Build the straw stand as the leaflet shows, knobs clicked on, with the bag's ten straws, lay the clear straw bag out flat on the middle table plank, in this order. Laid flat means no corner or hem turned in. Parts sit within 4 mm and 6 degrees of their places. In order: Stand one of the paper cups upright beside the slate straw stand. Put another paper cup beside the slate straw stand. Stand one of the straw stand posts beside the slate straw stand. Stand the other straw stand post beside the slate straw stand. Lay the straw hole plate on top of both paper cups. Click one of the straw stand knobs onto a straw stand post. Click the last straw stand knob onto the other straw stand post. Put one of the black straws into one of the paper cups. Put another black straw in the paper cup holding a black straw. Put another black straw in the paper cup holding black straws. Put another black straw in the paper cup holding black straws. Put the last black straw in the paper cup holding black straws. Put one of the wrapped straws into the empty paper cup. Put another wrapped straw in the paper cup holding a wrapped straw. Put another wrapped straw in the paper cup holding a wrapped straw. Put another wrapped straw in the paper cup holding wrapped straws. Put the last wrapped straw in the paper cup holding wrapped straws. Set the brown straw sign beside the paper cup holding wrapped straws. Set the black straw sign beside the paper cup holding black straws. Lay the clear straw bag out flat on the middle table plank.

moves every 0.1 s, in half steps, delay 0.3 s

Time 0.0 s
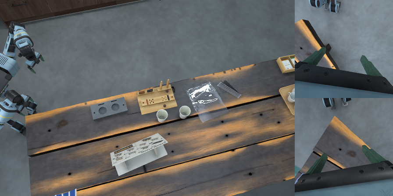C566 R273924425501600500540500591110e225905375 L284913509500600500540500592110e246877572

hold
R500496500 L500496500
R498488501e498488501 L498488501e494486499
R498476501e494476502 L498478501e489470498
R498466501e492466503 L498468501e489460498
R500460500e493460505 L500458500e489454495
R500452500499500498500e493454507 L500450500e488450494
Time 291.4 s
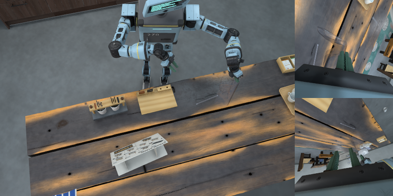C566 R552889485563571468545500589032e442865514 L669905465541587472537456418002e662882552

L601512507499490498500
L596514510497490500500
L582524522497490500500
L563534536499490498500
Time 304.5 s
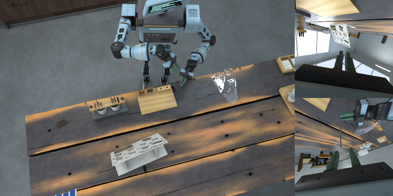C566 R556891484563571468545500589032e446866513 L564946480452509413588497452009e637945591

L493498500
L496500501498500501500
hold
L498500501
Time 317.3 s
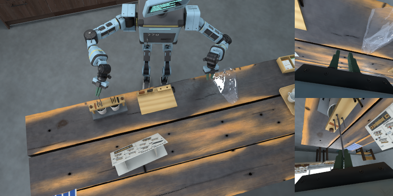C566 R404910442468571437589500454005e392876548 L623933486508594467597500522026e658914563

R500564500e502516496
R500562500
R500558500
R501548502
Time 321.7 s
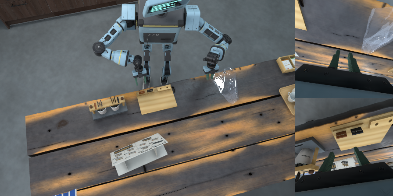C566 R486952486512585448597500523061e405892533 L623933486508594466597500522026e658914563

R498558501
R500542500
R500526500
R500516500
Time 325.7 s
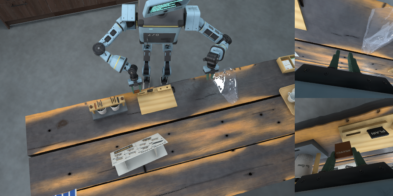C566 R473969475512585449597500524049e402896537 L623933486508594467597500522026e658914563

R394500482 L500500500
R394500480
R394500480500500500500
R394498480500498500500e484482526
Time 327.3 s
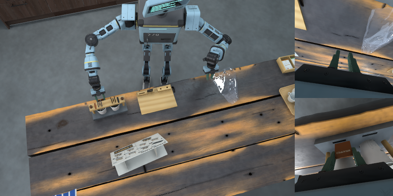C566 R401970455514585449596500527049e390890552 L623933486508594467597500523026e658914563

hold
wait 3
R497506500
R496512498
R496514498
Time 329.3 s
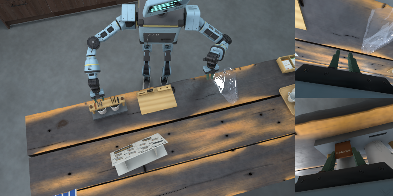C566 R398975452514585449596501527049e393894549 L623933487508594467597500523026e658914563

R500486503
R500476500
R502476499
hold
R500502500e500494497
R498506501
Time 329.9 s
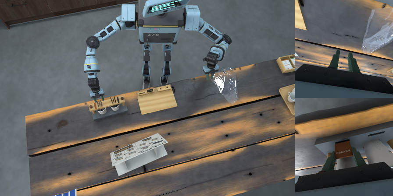C566 R398973452514585449596500527049e392893550 L623933486508594467597500523026e658914563

R500504500
hold
hold
hold
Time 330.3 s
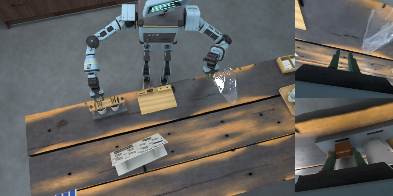C566 R398972452514585449596500527049e392892550 L623933486508594467597500523026e658914563

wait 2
R500504503
R499508506
R499508508
R499508506
R500508500
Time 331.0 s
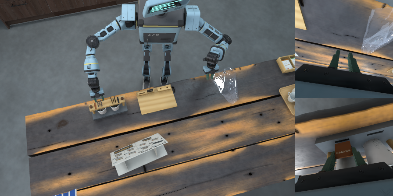C566 R399973452514585449596500527049e392892550 L623933486508594467597500523026e658914563

R503508493
R504506492
R503508493
R500508497
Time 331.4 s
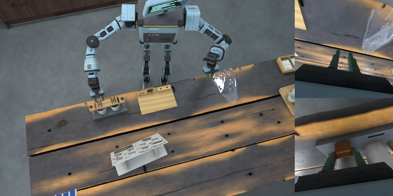C566 R398974453514585449596500527049e391893550 L623933486508594467597500523026e658914563

R500506500
R498504501
R498504501500498500500
hold
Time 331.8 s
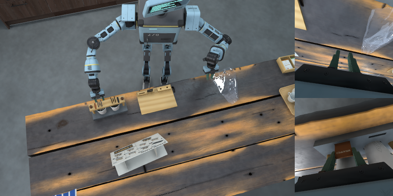C566 R399976452514585449596500527049e393894549 L623933486508594467597500523026e658914563

hold
hold
R500506503
R500512503
R500516503
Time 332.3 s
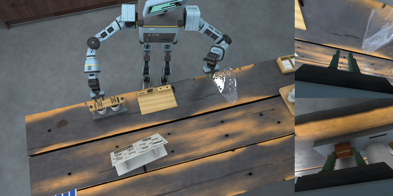C566 R399977452515585449596500528049e393895549 L623933486508594467597500523026e658914563

R500514503500500500515
R500510503500500500512
hold
hold
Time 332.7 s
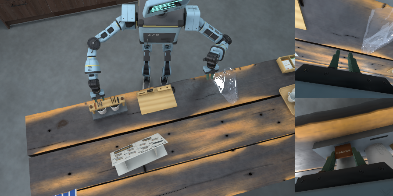C566 R399979452515585449596500528049e393896548 L623933486508594467597500523026e658914563

hold
hold
hold
R497484510
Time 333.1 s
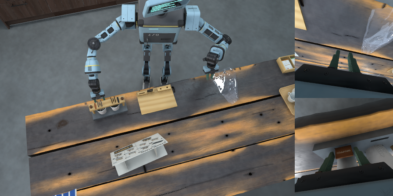C566 R399980452515585449596500528061e393896548 L623933486508594467597500523026e658914563

R495466523
R488452548
R490454569502502499500
R517468564
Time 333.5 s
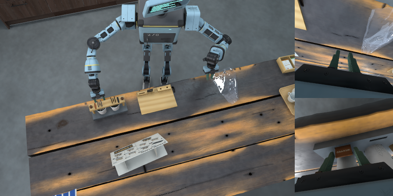C566 R398977453515585449596500528061e393896549 L623933486508594467597500523026e658914563

R554486548e483474532
R585498533500500500500
R601498524
R608502524
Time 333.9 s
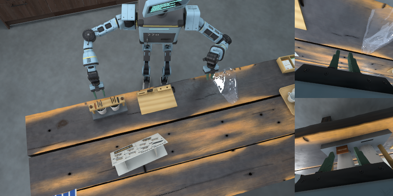C566 R400969466514585449596500527061e385888562 L623933487508594467597500523026e658914563

R609500525500502500500
R606500525
R610500522
R607502522502502499500e521514460
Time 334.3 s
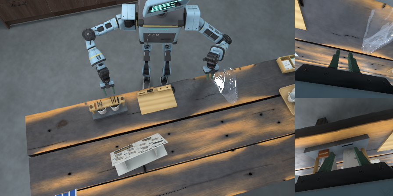C566 R421969472514585449596500527061e384886562 L623933486508594467597500523026e658914563

R609502525e526516454
R608500524e529520452
R608500524500500500500e536526447
R605500523e544528444
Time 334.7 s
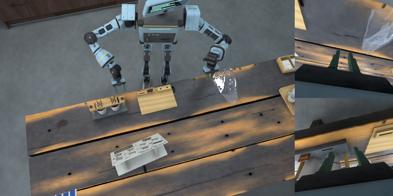C566 R445969477513585449597500525061e387890556 L623933486508594467597500523026e658914563

R608500524500502500500e551528441
R608500524e560530440
R606502525e567532439
R605500523e574532442
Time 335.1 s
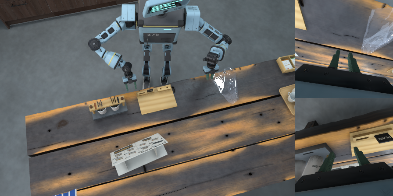C566 R468969482513585449597500525061e395895546 L623933486508594467597500523026e658914563

R602500523500500500500e578530447
R584500518
R562502515
R539500509
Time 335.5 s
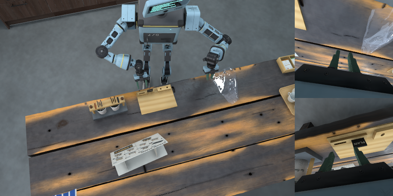C566 R491969487513585449597500524061e409901533 L623933486508594467597500523026e658914563

R521500505
R508500501
R504500499500500500500
hold
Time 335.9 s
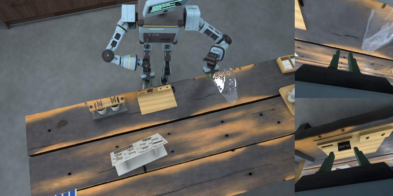C566 R503969490513585449597500523061e420906526 L623933486508594467597500523026e658914563

hold
hold
R501508492
R502520482
R503528476
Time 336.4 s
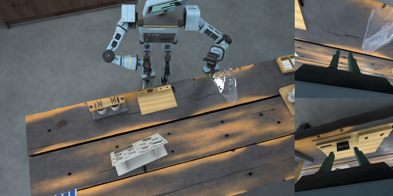C566 R504969490513585449597500523061e421906526 L623933486508594467597500523026e658914563

R503530473
R503532476e515508494
R505532479
R504526485
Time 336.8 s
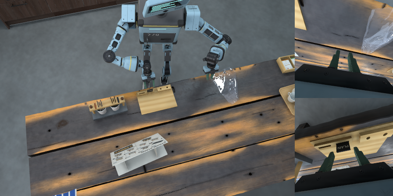C566 R504973487513585449597500523061e423908526 L623933486508594467597500523026e658914563

R502520489
hold
R502504499
hold
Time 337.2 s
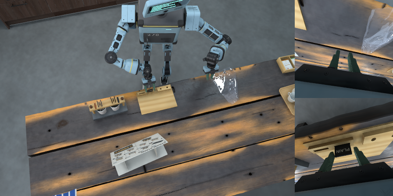C566 R505979483513585449597500523061e425910525 L623933486508594467597500523026e658914563

R500500500500500500481
hold
hold
hold
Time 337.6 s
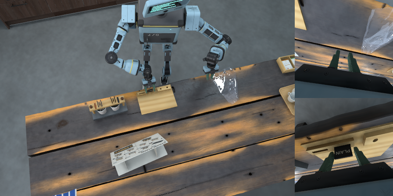C566 R505981482513585449597500523061e426910525 L623933486508594467597500523026e658914563

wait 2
R500482500500500500490
R499464498
R496448498
R485446496e482464496
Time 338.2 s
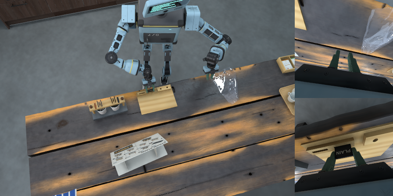C566 R505981482513585449597500523050e426910525 L623933486508594467597500523026e658914563

R455464493e461466511
R426488489e439474529
R403498485500498500500e427476542
R395500484e425474549
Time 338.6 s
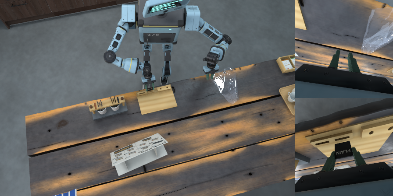C566 R505972481513585449597499524049e423905524 L623933486508594467597500523026e658914563

R391500482500498500500e426474555
R391502482e435474557
R391500482e442472556
R391500482500498500500e449474556
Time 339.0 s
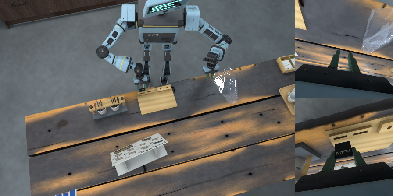C566 R485969478513585449597500524049e408899532 L623933486508594467597500523026e658914563

R391502482e456476551
R393502481
R402502479
R413500474500498500500
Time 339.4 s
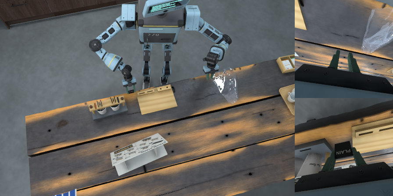C566 R461969474514585449597500526049e396894544 L623933486508594467597500523026e658914563

R427506474
R440508471
R449508470
R453506469e504494492
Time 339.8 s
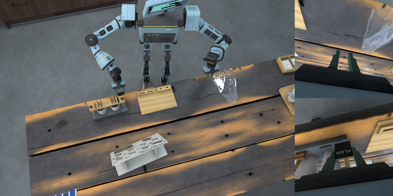C566 R440970469514585449596500527049e389890553 L623933486508594467597500523026e658914563

R466506477e504494492
R481504487e504496495
R491504494
hold
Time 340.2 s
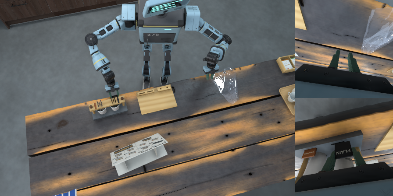C566 R428971463514585449596500527049e389889553 L623933486508594467597500523026e658914563

hold
hold
hold
hold
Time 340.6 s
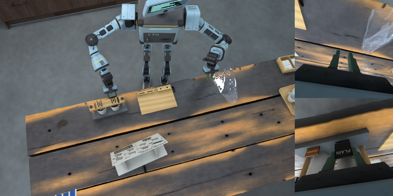C566 R425972461514585449596500527049e390889552 L623933486508594467597500523026e658914563

hold
R499504498
R499510498
R499512498
R499510498
R502508496
R504506492
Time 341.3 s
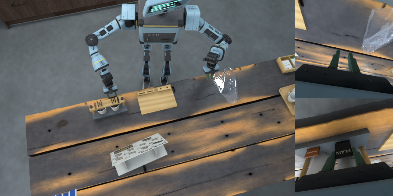C566 R425973461514585449596500527049e390889551 L623933486508594467597500523026e658914563

R503506490
R501508492
R500508497
R500506500
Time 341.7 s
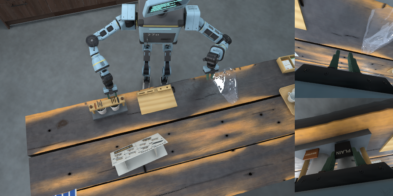C566 R425975460514585449596500527049e391890550 L623933486508594467597500523026e658914563

R500508503
hold
hold
R500498503
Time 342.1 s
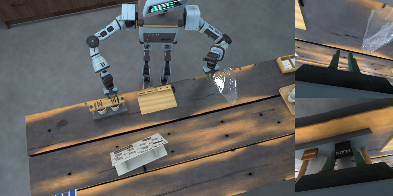C566 R426976459514585449596500527049e392891549 L623933486508594467597500523026e658914563

R500486503
R500476500
R500476500
R500490500
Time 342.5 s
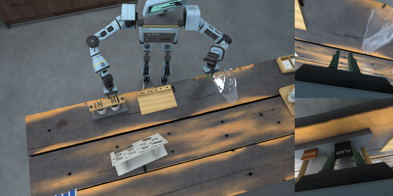C566 R426976459514585449596500527049e392891549 L623933486508594467597500523026e658914563

R500502500
R500506500
R500504500
hold
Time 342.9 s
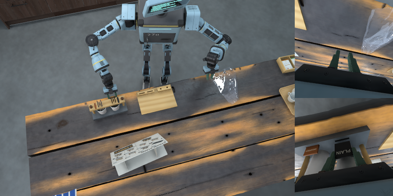C566 R426971459514585449596500527049e391889551 L623933486508594467597500523026e658914563

hold
hold
hold
hold
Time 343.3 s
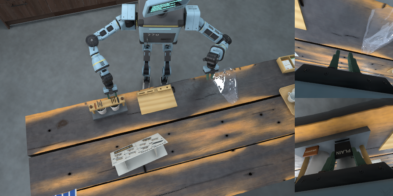C566 R426972459514585449596500527049e391890550 L623933486508594467597500523026e658914563

R500504503
R501508504500498500500
R499510506
R501508504
R500508500
R501508494
R501508492
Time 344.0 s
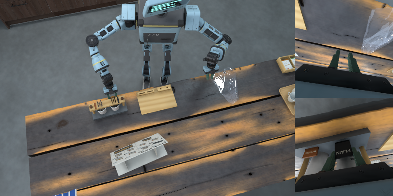C566 R426974460514585449596500528049e391890551 L623933486508594467597500523026e658914563

R504508492
R502506496
R500506500
R498504501
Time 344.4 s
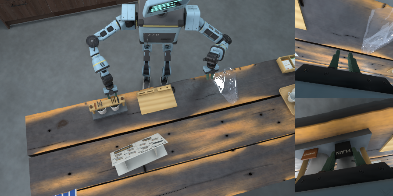C566 R426975459514585449596500528049e392891550 L623933486508594467597500523026e658914563

hold
R500502500
hold
hold
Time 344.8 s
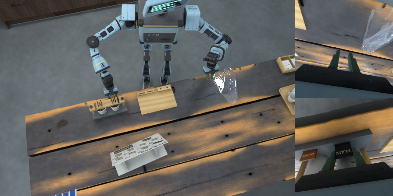C566 R426977459514585449596500528049e392892549 L623933486508594467597500523026e658914563

hold
R501506502
R501512502
R500514500
R500514500500500500515
